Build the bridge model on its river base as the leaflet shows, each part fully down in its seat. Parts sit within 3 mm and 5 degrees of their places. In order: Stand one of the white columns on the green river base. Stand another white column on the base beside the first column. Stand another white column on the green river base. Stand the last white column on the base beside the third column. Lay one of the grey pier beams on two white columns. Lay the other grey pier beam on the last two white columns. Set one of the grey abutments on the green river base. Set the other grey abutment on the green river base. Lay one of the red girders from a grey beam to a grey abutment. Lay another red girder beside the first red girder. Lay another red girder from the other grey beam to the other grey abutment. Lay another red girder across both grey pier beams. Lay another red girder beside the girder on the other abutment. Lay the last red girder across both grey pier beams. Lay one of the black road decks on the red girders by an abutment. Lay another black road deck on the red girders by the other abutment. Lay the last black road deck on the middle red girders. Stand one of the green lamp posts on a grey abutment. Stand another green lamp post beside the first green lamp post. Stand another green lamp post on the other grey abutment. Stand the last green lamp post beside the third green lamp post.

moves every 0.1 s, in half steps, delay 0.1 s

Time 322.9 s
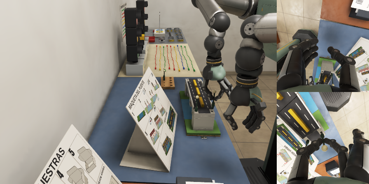C525 R571615474509599495584490447000t500491645i523584642m500509647r477584642e569518547 L575608410506600500400506497026t500522645i523479647m500479647r477479647e629522370

R502498502
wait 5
R503498504
hold
hold
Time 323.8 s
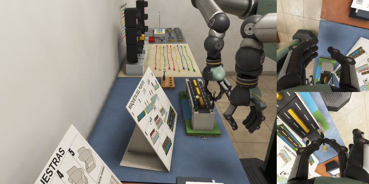C525 R571615474509599495584490447000t500491645i523584642m500509647r477584642e569518548 L575608410506600500400506497026t500522645i523479647m500479647r477479647e629522370

hold
R500502502502500502500
R500506500
R500508500
R502508502
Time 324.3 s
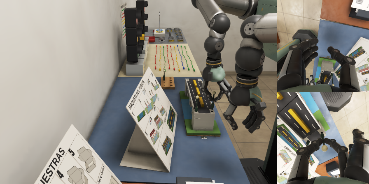C525 R571616474508600496584491447000t500491645i523584642m500509647r477584642e569518547 L575608410506600500400506497026t500522645i523479647m500479647r477479647e629522370

hold
hold
R502500502
hold
hold
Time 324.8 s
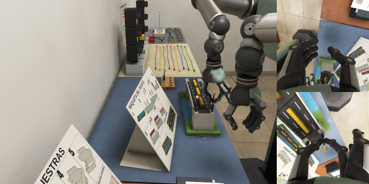C525 R571617474508600496584491447000t500491645i523584642m500509647r477584642e569519546 L575608410506600500400506497026t500522645i523479647m500479647r477479647e629522370

hold
R500498502502500500500
R500500500
R502500500
hold
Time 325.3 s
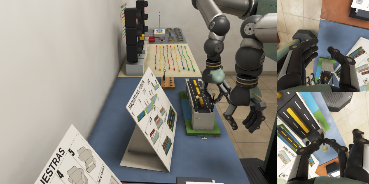C525 R570617474508600497584491447000t500491645i523584642m500509647r477584642e569519545 L575608410506600500400506497026t500522645i523479647m500479647r477479647e629522370

R502500502
R501504504
R503504504
R502504502
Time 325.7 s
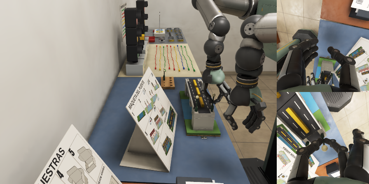C525 R570618474508600497584491447000t500491645i523584642m500509647r477584642e569520545 L575608410506600500400506497026t500522645i523479647m500479647r477479647e629522370

R502504502
R500504502
R500504502
R502504502
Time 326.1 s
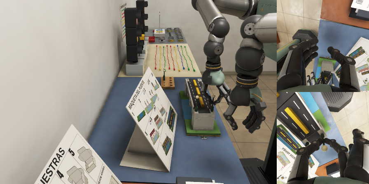C525 R570619474508600497584491447000t500491645i523584642m500509647r477584642e569520545 L575608410506600500400506497026t500522645i523479647m500479647r477479647e629522370

R502504502
R502504502
R502504502
R502504502
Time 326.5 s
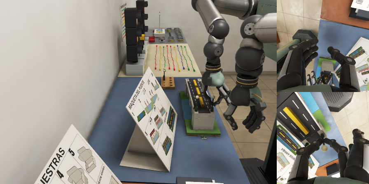C525 R570621474508600497584491447000t500491645i523584642m500509647r477584642e569521545 L575608410506600500400506497026t500522645i523479647m500479647r477479647e629522370

hold
Rm500491496
Rt500506498i500498501m500489495r500498501
Rt500507497i500497501m500487494r500496502
Rt500508496m500486493
Rt500509496i500497502m500485493r500496502
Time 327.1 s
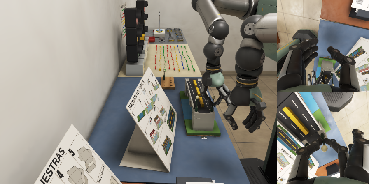C525 R570621474508600497584491447000t500492645i523581643m500509646r477581644e569521545 L575608410506600500400506497026t500522645i523479647m500479647r477479647e629522370

Rt500510495i500497502m500484492r500497501
Rt500506497i500496502m500488495r500497501
Rt500504498i500498501m500493497r500499500
Rt500501500i500501499m500498499r500501500
Rt500500501i500503499m500501500r500502499
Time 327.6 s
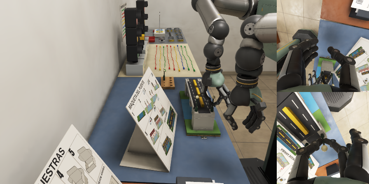C525 R570621474508600497584491447000t500491645i523578645m500509646r477578645e569522545 L575608410506600500400506497026t500522645i523479647m500479647r477479647e629522370

Rt500499500
hold
Rt500499499m500500499
Rt500497500m500503500
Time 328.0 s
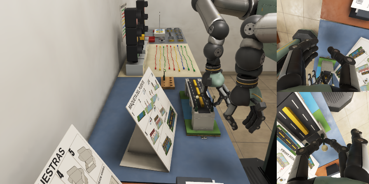C525 R570621474508600497584491447003t500490645i523581644m500511646r477580644e569522545 L575608410506600500400506497026t500522645i523479647m500479647r477479647e629522370

Rt500491500i500507496m500507500r500508496
Rt500488500i500511493m500511500r500512493
Rt500488500i500512493m500511500r500514492
Ri500511492m500507500r500513491
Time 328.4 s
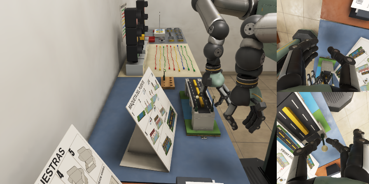C525 R570621474508600497584491447021t500481645i523590639m500519646r477589639e569522545 L575608410506600500400506497026t500522645i523479647m500479647r477479647e629522370

Ri500511492r500510493
Ri500509493r500509493
Ri500507494
hold
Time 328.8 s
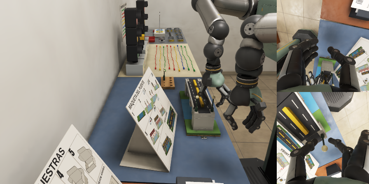C525 R570621474508600497584491447029t500476645i523600631m500523646r477600631e569522545 L575608410506600500400506497026t500522645i523479647m500479647r477479647e629522370

hold
Ri500503497r500501499
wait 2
R503492504
R503482504i500503497
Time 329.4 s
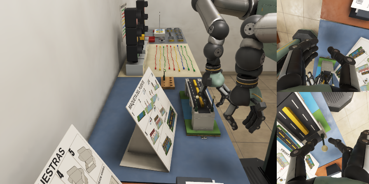C525 R570621474508600497584491447029t500476645i523601631m500523646r477602629e569521545 L575608410506600500400506497026t500522645i523479647m500479647r477479647e629522370

R502472502
R502464502e506474501
R503456504
R501454506
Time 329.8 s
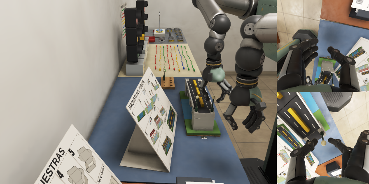C525 R570615474508600497584491447029t500476645i523600631m500523646r477603629e570518546 L575608410507600500400507497026t500522645i523479647m500479647r477479647e629522370

R498464514
R494474527
R491476546498498502500
R489478562499494504500
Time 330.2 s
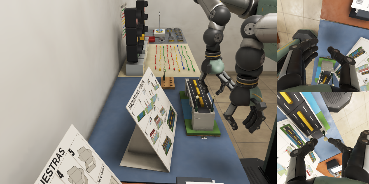C525 R569607478508600497584491447029t500476645i523600631m500523646r477603629e570513549 L575608410506600500400506497026t500522645i523479647m500479647r477479647e629522370

R486488569501494504500
R487498571502494502500
R487504573502492500500e497492559
R485506573500492500500e499492561
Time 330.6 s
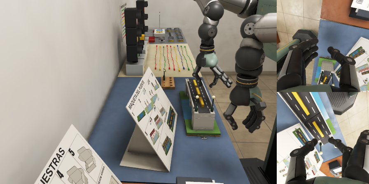C525 R566606493506600497587493451029t500476645i523600631m500523646r477603629e569510563 L575608410506600500400506497026t500522645i523479647m500479647r477479647e629522370

R483506575500494502500
R483504575500494502500
R485504573500492502500
R487504571500492502500
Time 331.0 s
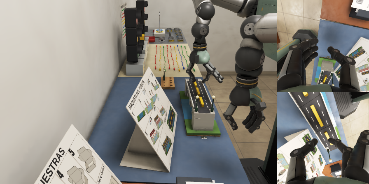C525 R562607509505600497590494456029t500476645i523600631m500523646r477603629e569509578 L575608410507600500400507497026t500522645i523479647m500479647r477479647e629521370

R485504573502494500500
R485502573502494500500
R485504573500492502500e519496554
R485504575500492502500
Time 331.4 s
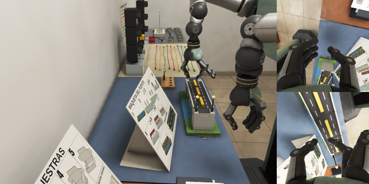C525 R558608525505600498592495461029t500476645i523600631m500523646r477603629e571509591 L575608410506600500400506497026t500522645i523479647m500479647r477479647e629521370

R485504575500492502500
R485502573500494502500
R485504573502494500500
R487504571502492500500
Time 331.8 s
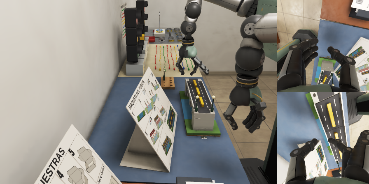C525 R554609541504600498594496466029t500476645i523600631m500523646r477603629e576509604 L575608410506600500400506497026t500522645i523479647m500479647r477479647e629522370

R485504573500492502500e525500545
R485502573500494502500
R485502573500494502500
R485504575502492502500
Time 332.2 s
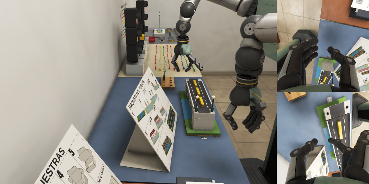C525 R550610556503600499596497471029t500476645i523600631m500523646r477603629e582510615 L575608410506600500400506497026t500522645i523479647m500479647r477479647e629522370

R485504575502492502500
R485504573500494502500
R485504571500494502500e525504531
R485504571500494502500e524502527
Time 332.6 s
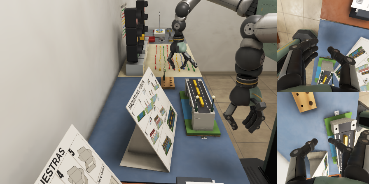C525 R546611573502600499597498477029t500476645i523600631m500523646r477603629e589512624 L575608410506600500400507497026t500522645i523479647m500479647r477479647e629522370

R485504571500494502500
R485504573502492502500
R485502573502492502500
R485504571500494502500
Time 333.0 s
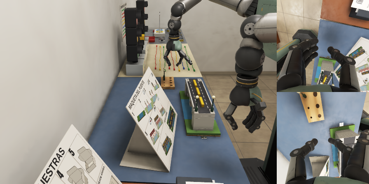C525 R542613590501600500599499483029t500476645i523600631m500523646r477603629e596513632 L575608410506600500400506497026t500522645i523479647m500479647r477479647e629522370

R485506571500494502500
R485508571502494502500
R484514569502494500500
R486522565500496500500e504524510
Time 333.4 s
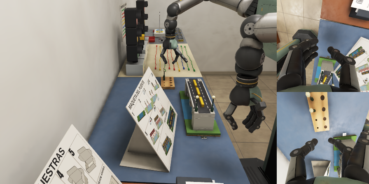C525 R538614604501600500599500487029t500476645i523600631m500523646r477603629e599515636 L575608411506600500400506497026t500522645i523479647m500479647r477479647e629522370

R486528563500496502500
R486528565500496502500e501528508
R489530558500496500500e497532505
R489538548502496500500e492530501
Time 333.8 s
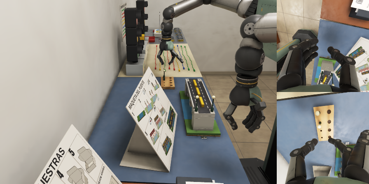C525 R534621618501600500600499490029t500476645i523600631m500523646r477603629e600521638 L575608411506600500400506497026t500522645i523479647m500479647r477479647e629522370

R492550530e488538500
R496558513500500502500
R501560504
R502550500
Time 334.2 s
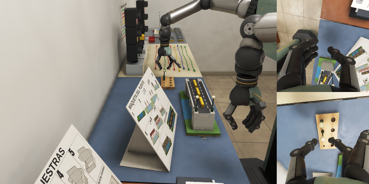C525 R533633624501600500600499492029t500476645i523600631m500523646r477603629e599528639 L575608411507600500400507497026t500522645i523479647m500479647r477479647e629521370

R502536500
R502524500
hold
R502500500
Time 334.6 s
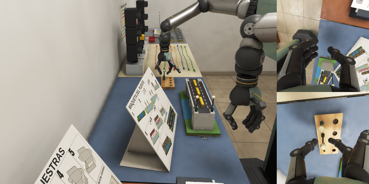C525 R533640624501600500600499492029t500476645i523600631m500523646r477603629e597533638 L575608411506600500400506497026t500522645i523479647m500479647r477479647e629521370

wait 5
R502498498
R501498496
hold
hold
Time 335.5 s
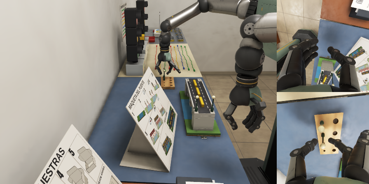C525 R532640624500600500600500492029t500476645i523600631m500523646r477603629e597533638 L575608411506600500400506497026t500522645i523479647m500479647r477479647e629521370

hold
R504504499
R506508499500498500500
R504510499
R502508500
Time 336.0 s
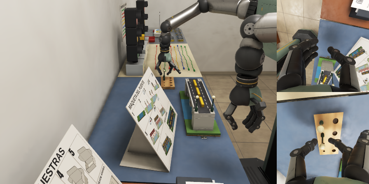C525 R533641623500600500600500492029t500476645i523600631m500523646r477603629e597533638 L575608411506600500400506497026t500522645i523479647m500479647r477479647e629521370

R502506500
R502504500
hold
hold
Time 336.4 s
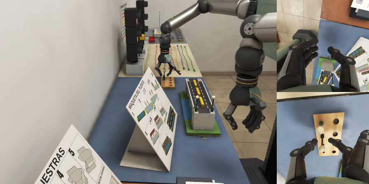C525 R533643623500600500600500493029t500476645i523600631m500523646r477603629e596534637 L575608411506600500400506497026t500522645i523479647m500479647r477479647e629521370

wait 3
Rt500504500i500502498m500497500
Rt500505500m500496500
Rt500505500m500496500
Rt500505500m500496500
Rt500505500m500496500
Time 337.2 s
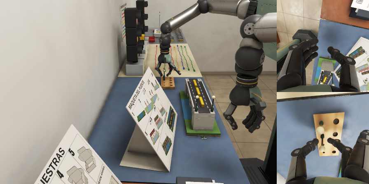C525 R533643623500600500600500493021t500480645i523600632m500519646r477603629e596534637 L575608411506600500400506497026t500522645i523479647m500479647r477479647e629521370

Rt500505500m500496500
Rt500505500m500495500
Rt500505500m500495500
Rt500505500m500495500
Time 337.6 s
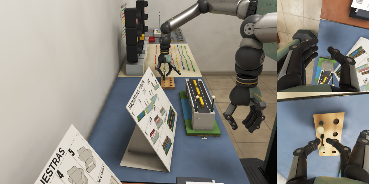C525 R533643623500600500600500493013t500485645i523600632m500515646r477603629e596534637 L575608411506600500400506497026t500522645i523479647m500479647r477479647e629521370

Rt500505500m500495500
Rt500505500m500495500
Rt500505500m500495500
Rt500502499m500498499
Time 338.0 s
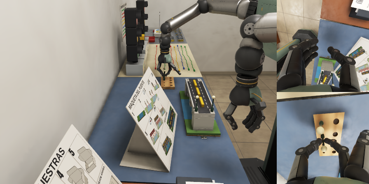C525 R533643623500600500600500493003t500490645i523600632m500510647r477603629e596534637 L575608411506600500400506497026t500522645i523479647m500479647r477479647e629521370

Rt500505497i500501499m500492496r500497503
Rt500509495i500498502m500486492r500494505
Rt500510495i500495504m500484492
Ri500493505r500494505
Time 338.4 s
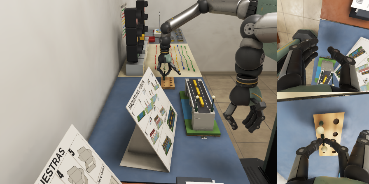C525 R533643623500600500600500493000t500491645i523599633m500509646r477601631e596534637 L575608411506600500400506497026t500522645i523479647m500479647r477479647e629521370

Ri500493505r500494505
Rt500508497i500494504m500487495r500493505
Rt500505498i500493504m500492497
Rt500504499i500495503m500494498
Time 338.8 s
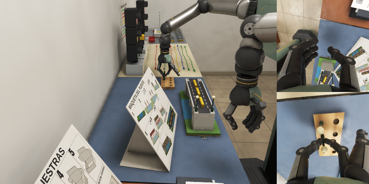C525 R533643623500600500600500493000t500491644i523591638m500509646r477594637e596534637 L575608411506600500400506497026t500522645i523479647m500479647r477479647e629521370

Ri500496502r500496502
Ri500497502r500496502
Rr500496502
Ri500498501r500496502
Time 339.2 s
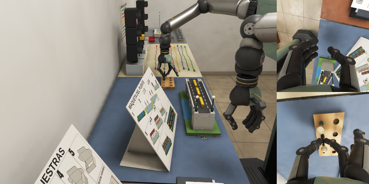C525 R533643623500600500600500493001t500491645i523585642m500509646r477587641e596534637 L575608411506600500400506497026t500522645i523479647m500479647r477479647e629521370

hold
Ri500500499r500499501
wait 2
R502494500
R502490500
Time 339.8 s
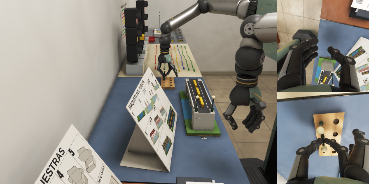C525 R533643623500600500600500493001t500491645i523584642m500509646r477585642e596534637 L575608411506600500400506497026t500522645i523479647m500479647r477479647e629521370

R502488500
R502486500
R502482500
R502480500
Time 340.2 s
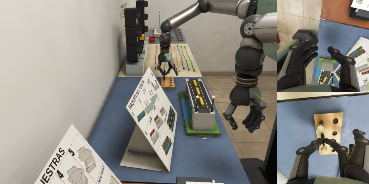C525 R533640623500600500600500493001t500491645i523584641m500509646r477585642e597533638 L575608411506600500400506497026t500522645i523479647m500479647r477479647e629521370

R502476500
R502472500
R502468500
R502462500
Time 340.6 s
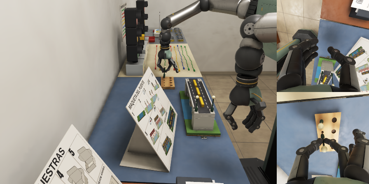C525 R533635623500600500600500493001t500491645i523584641m500509646r477585642e598531638 L575608411506600500400506497026t500522645i523479647m500479647r477479647e629521370

R504450499
R505436495
R510438484500500498500
R518450471499500496500
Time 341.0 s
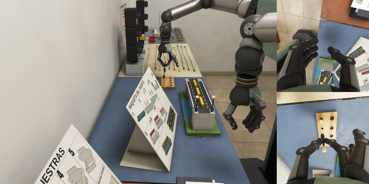C525 R533624623500600500600500493001t500491645i523584641m500509646r477585642e601527640 L575608411507600500400507497026t500522645i523479647m500479647r477479647e629521370

R525464456499500494500t500505498i500499501m500492497r500499500
R528472443499500494500
R531476439501500494500i500498501r500498501e488476486
R533476438501500492500i500499501m500493497r500499500e487470484
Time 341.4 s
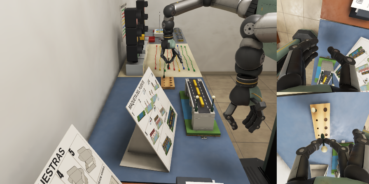C525 R539616612504600500600496493001t500491645i523584642m500509646r477583642e601524640 L575608411507600500400507497026t500522645i523479647m500479647r477479647e629521370

R533474438499500492500e487478484
R533476438499502492500i500501500r500501500e487476484
R533482438e485472482
R535488436e487480484
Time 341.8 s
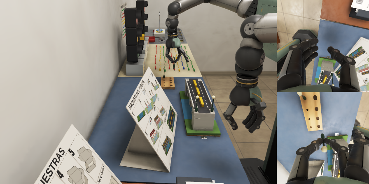C525 R546611598509600500599491492001t500491645i523584642m500509646r477584642e599518637 L575608411506600500400506497026t500522645i523479647m500479647r477479647e629522370

R535496436e485490484
R533496436498500498500r500500499
R532496434
R533498436
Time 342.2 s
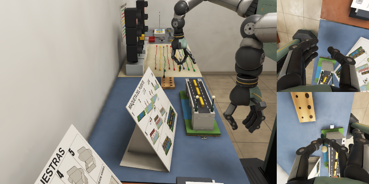C525 R554610582510600500599490492001t500491645i523584642m500509646r477583642e596515633 L575608411506600500400506497026t500522645i523479647m500479647r477479647e629522370

R533500438
R531502439
R525510454
R515516469
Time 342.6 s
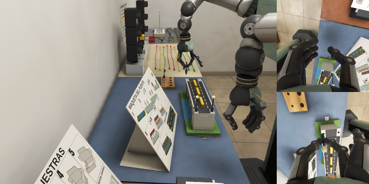C525 R560611570510600500599490492001t500491645i523584642m500509646r477584642e592515629 L575608410506600500400506497026t500522645i523479647m500479647r477479647e629522370

R508520487
R504518499
R503512504
hold
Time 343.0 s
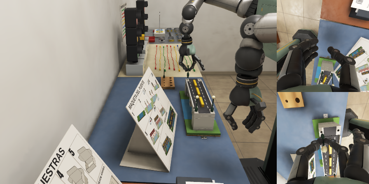C525 R561615568510599500599490492001t500491645i523584642m500509646r477584641e589516627 L575608410507600500400507497026t500522645i523479647m500479647r477479647e629522370

hold
R502498500
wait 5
R502500502
hold
hold
R502498502
hold
hold
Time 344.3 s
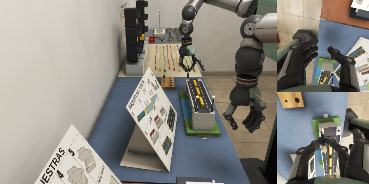C525 R561615568510600499599490492001t500491645i523584642m500509646r477584641e589517627 L575608410506600500400506497026t500522645i523479647m500479647r477479647e629522370

R503502504501500504500e500494498
R503506506501500506500
R503508504
R502508502
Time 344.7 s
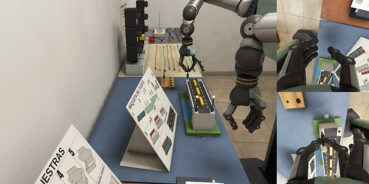C525 R561616568507600500599493492001t500491645i523584642m500509646r477584641e590516627 L575608410506600500400506497026t500522645i523479647m500479647r477479647e629521370

R500504502
hold
hold
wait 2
R502500500
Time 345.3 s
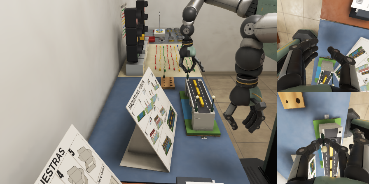C525 R561617568507600500599493492001t500491645i523584642m500509646r477584641e589517628 L575608410506600500400506497026t500522645i523479647m500479647r477479647e629521370

hold
R502500500
hold
R502502500
R502504500
R500504502
R502504502
